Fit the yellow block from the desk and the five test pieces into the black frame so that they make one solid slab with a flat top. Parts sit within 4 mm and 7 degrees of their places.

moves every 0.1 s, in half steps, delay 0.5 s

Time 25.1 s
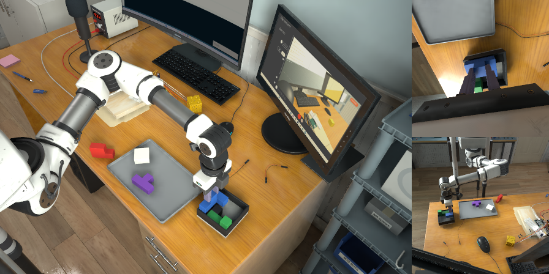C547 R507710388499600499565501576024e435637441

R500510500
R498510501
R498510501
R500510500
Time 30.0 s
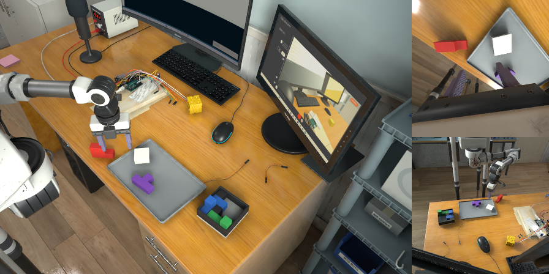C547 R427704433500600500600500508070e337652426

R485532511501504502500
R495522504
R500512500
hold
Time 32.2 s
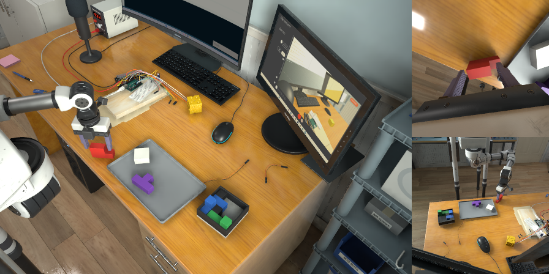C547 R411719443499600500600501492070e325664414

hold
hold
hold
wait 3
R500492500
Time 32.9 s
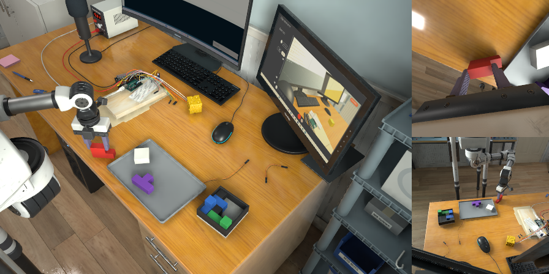C547 R411719443499600500600501492050e325664414

R501480502
R501466502
R501454502
R503436501
R506428499500498500500
R523446487500486500500
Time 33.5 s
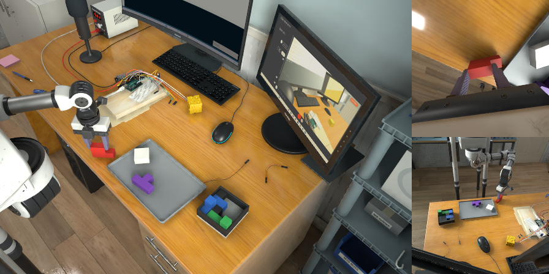C547 R411717443499600500600501492050e326663414

R544472476500472500500
R556490472500466500500
R558496473499464498500
R558500473499464498500
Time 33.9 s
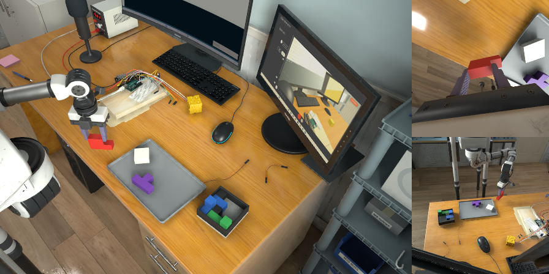C547 R411704443499600501600501493050e327656415

R560500473500464500500
R559500471500464500500
R557500472499464498500
R556500472499464498500
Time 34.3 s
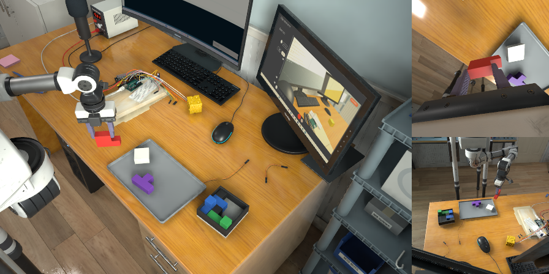C547 R422700438499600500599501517050e334649423

R558498473500462500500
R558498473500464500500
R557498472499464498500
R559498471499464498500
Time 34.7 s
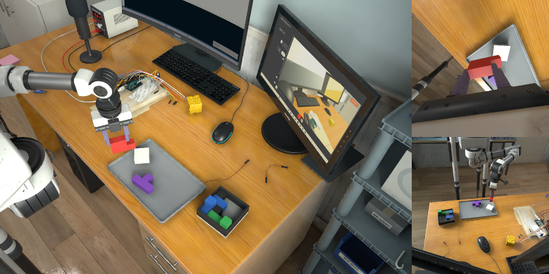C547 R435700431499600500590501543050e345643432

R559500471500464500500e566478525
R557500472500464500500e569506530
R557502470500464500500e569514530
R559502471499464498500e571498520
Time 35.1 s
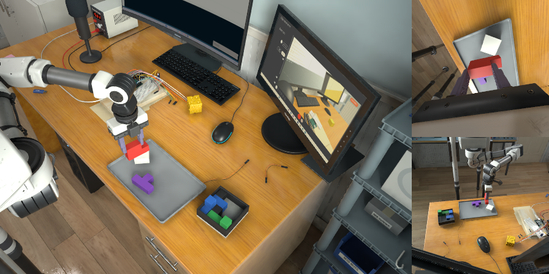C547 R448700425499600500575501566050e359636438

R559500471501464497500e571486511
R559498471502464499500e574508517
R557498472500464500500e573516515
R558498473500464500500e571500507
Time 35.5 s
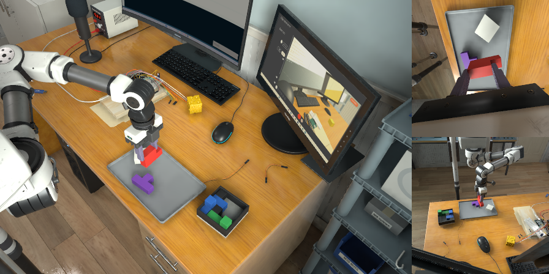C547 R461700419499600499554501584050e375635445

R558498473500464500500e568486500
R558498473499464498500e567494498
R558500473499464498500e567516502
R557500472500464500500e570516499
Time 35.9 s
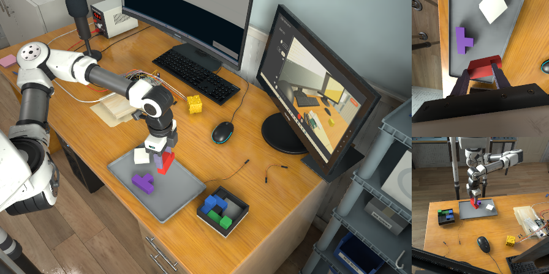C547 R474700413499600500529501596050e391636448

R559502471500464500500e568500491
R559502471502464499500e566490485
R557500472502464499500
R558500473499464498500
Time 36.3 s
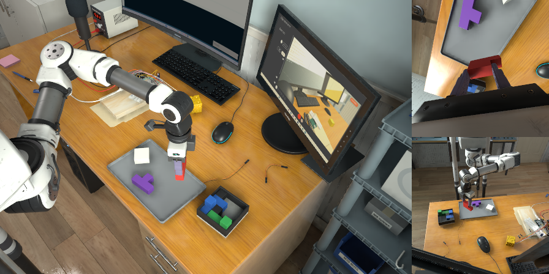C547 R487699407500600499501501600050e406636448

R556498474499464498500
R557498472500464500500e559502480
R558498469500464500500e564522482
R559500471500464500500e562522481
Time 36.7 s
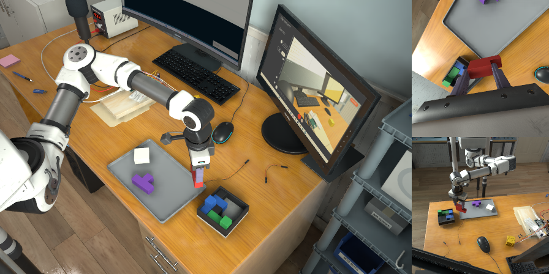C547 R500700400499600500474500596050e422635445

R558500473502466499500e556508474
R556500474502466499500
R551502477499468498500
R536518483499478498500
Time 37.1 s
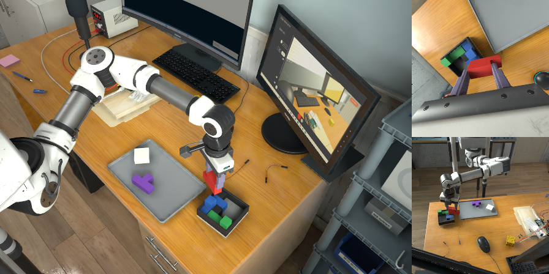C547 R512699394499600499448501586050e435636441

R521534488500488500500
R510534493
R504524498
R500512500
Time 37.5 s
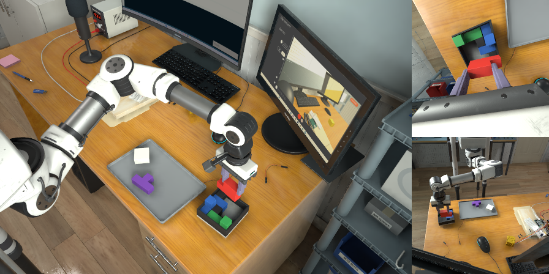C547 R525700389500600499428500569050e447637435

hold
hold
hold
hold
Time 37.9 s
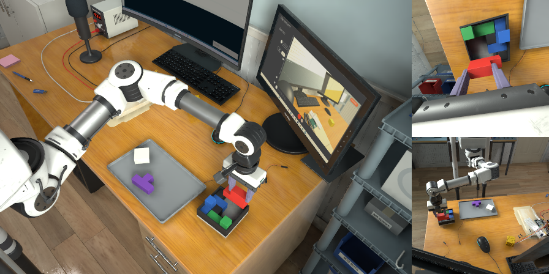C547 R528706387500600499424500565050e450640433

hold
R498502501
R498504501
R498506501
R498508501
R501510502
R501510502
R500510500
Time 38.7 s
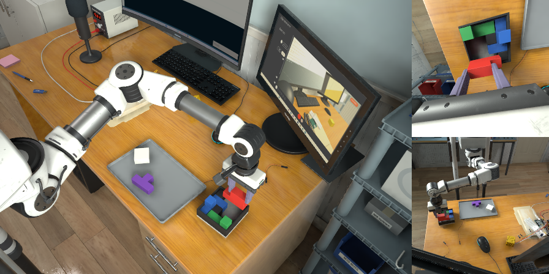C547 R527707387500600499424500565050e450640434

R500512500
R500512500
R500512500
R500512500
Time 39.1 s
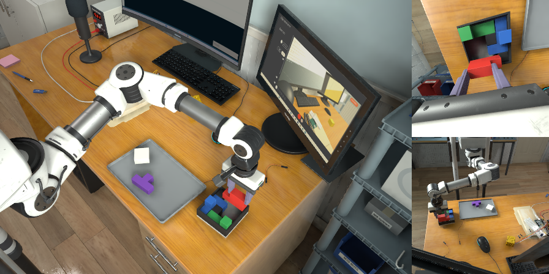C547 R527709387500600499424500565050e450641434

R502512499
R502512499
R500510500
R500510500
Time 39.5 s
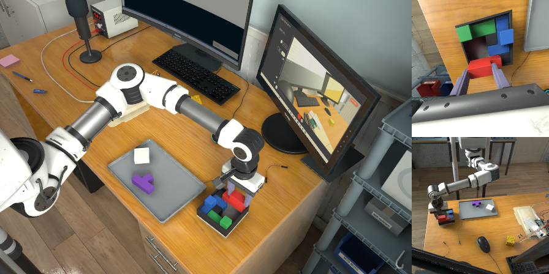C547 R527712388500600499424500565050e450642434

R500512500
R500510500
R500508500
R500506500
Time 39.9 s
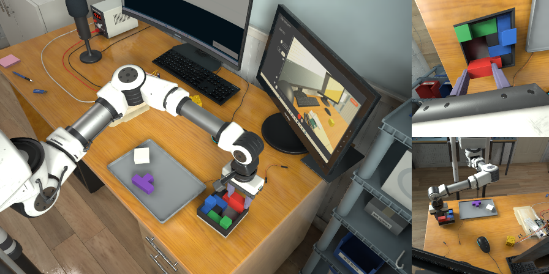C547 R528714387500600499424500565050e451644434

hold
R500500500
hold
hold
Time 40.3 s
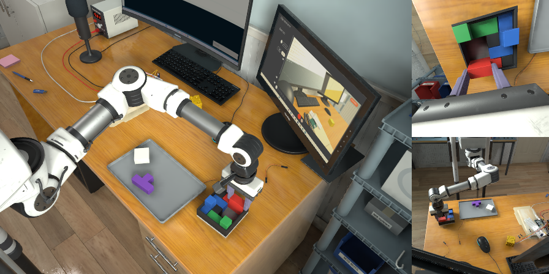C547 R528717387500600499424500565050e451645434

hold
hold
hold
R500500500500500500514
R500500500500500500510
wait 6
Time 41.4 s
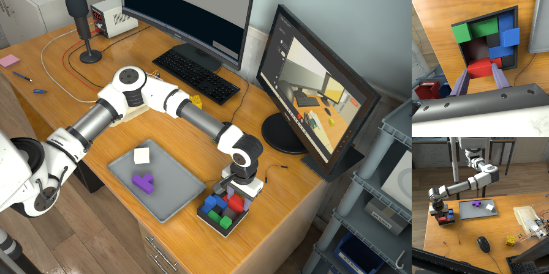C547 R527717387500600499424500565056e451645434

R500492500
R500480500
R500466500
R500452500500500500513
R498442510500496500500
R493442527500494500500
R485462553500488500500
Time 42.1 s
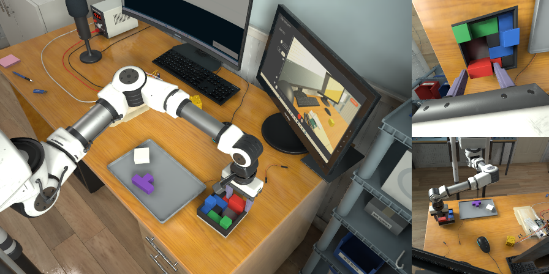C547 R528715387500600499424500565060e451644434

R478484576500482500500
R474496587498480501500
R474500587500480500500
R474500587501480502500
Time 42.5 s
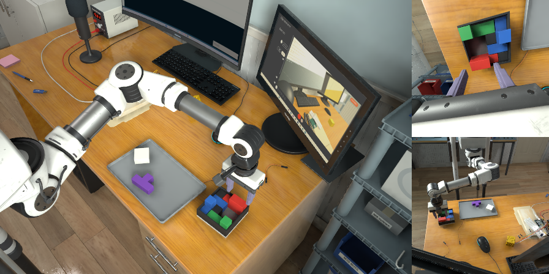C547 R527706388500600499424500565060e449639434

R474498587501480502500
R475500586500478500500
R477502585500478500500
R475500586500480500500
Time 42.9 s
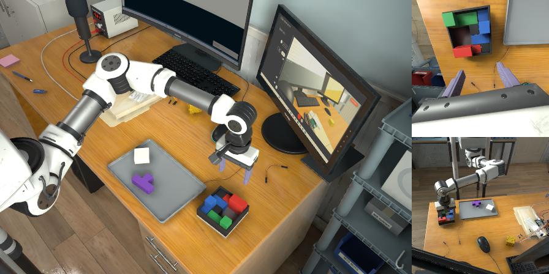C547 R523701403500600499417501555073e440637439

R474500587500480500500
R471500586500480500500
R471498586502480499500
R471498586502480499500
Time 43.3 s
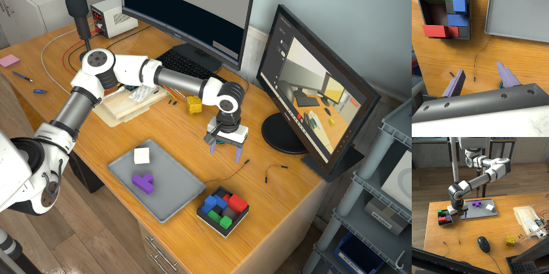C547 R517701424500600499408501539073e427637444

R473498585501480502500
R475500584501480502500
R475502584500480500500
R473504585500478500500
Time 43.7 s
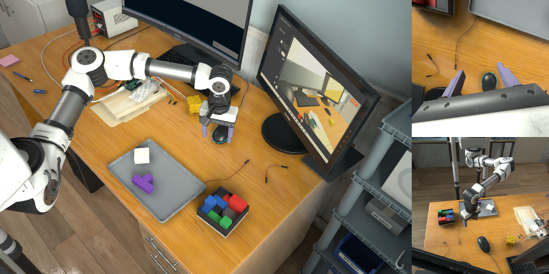C547 R511701443500600499403501525073e419638447

R474502587502478499500
R477500585502480499500
R477500585500480500500
R477500585500480500500
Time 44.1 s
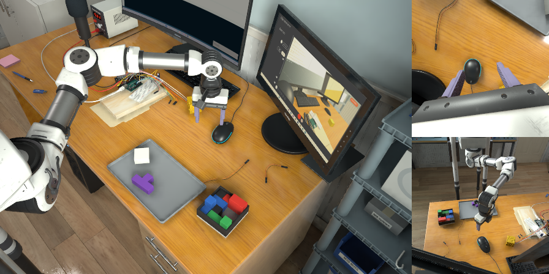C547 R505700462500600499400500510073e415639448

R477500585503480501500
R479502580503482501500
R480508573500482500500
R485522553500488500500
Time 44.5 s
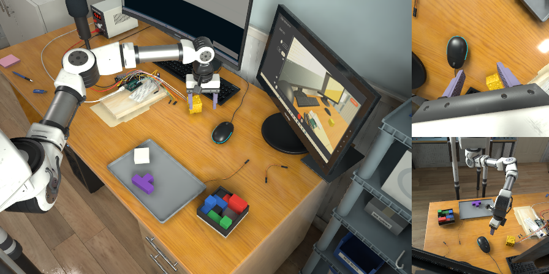C547 R499701481501600499400501493073e415641449

R492534530502494499500
R497532512502496499500
R499522503
R500512500
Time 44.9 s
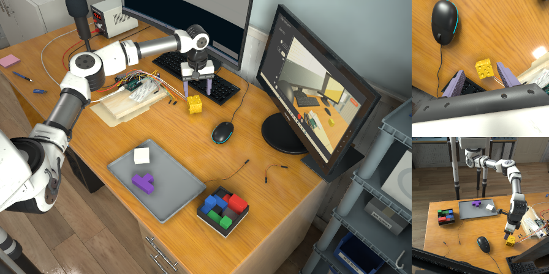C547 R495701497500600499402500480073e419644449

hold
hold
hold
hold
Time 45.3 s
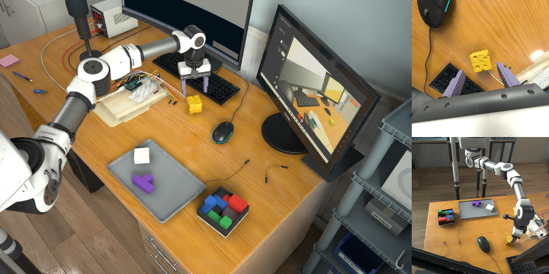C547 R492707505501600499404500474073e421649449

R500502500503500501500
R499508498507500501500
R497514499508500503500
R497520497508500503500
R497528497508500503500
R498532496507500501500
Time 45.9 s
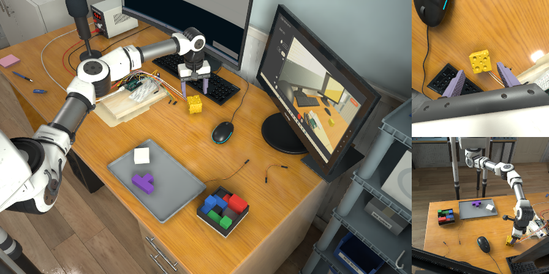C547 R492708505501600500404501474073e421649449

R499530498507500501500
R499522503507500501500
R499516503
R500510500503500501500
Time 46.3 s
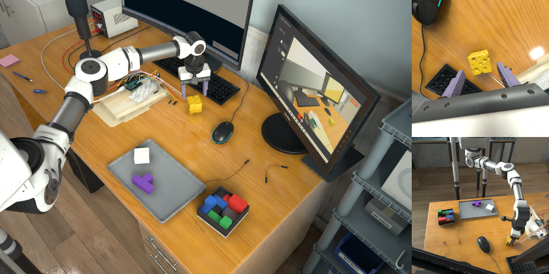C547 R492712504499600506404500474073e418649450

hold
R500500500
hold
R500500500500500500465
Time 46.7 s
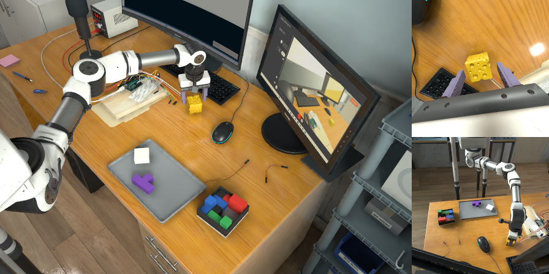C547 R492718504498599511404501474073e417650450

hold
hold
hold
hold
hold
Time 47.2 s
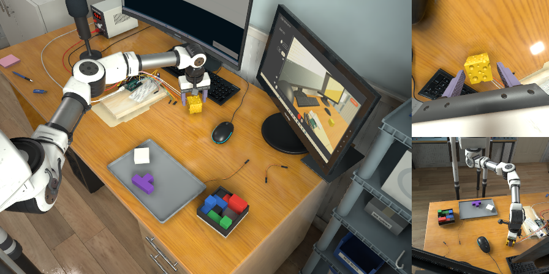C547 R492719504497599512404500474073e417650450

hold
hold
hold
hold
hold
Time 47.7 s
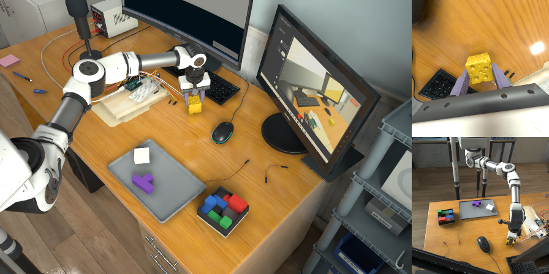C547 R492719504497599512404500474049e417650450

hold
R500496500
R500490500498500501500
R501484497496500500500
R502480495495500498500
R502472495492500497500
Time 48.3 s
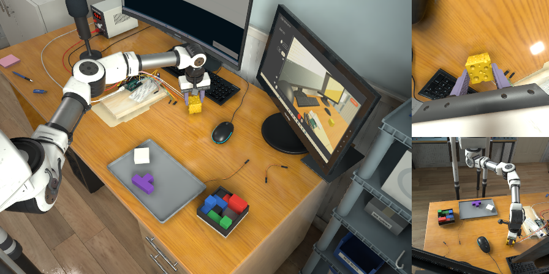C547 R492719504497599512404500474049e417650450

R502466495492500497500
R502468495492500497500
R502476495493500499500
R502482499493500499500
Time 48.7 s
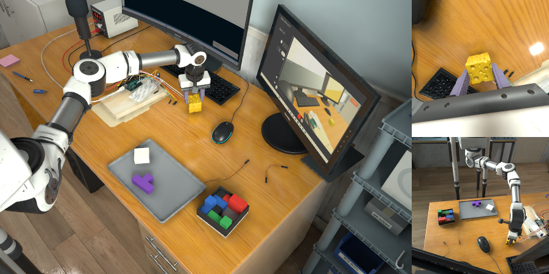C547 R492716504497600509403500474049e417649450

R502488499493500499500
R499494498495500498500
hold
hold
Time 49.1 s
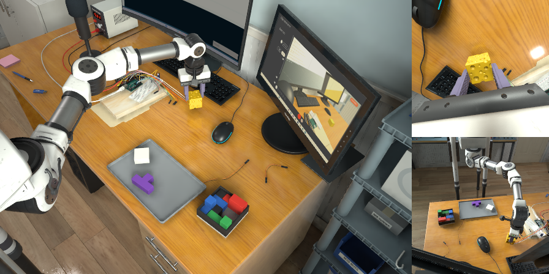C547 R492710503499600504404501474049e418648450

hold
R502494495
R503484488500502500500
R506472480500506500500
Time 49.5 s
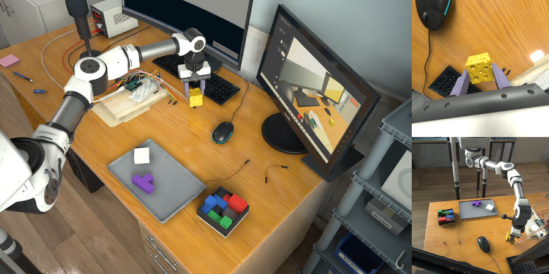C547 R492707503501600499404500474049e419648449

R508464470500508500500
R510460454500510500500
R511460438500514500500
R513474424500518500500
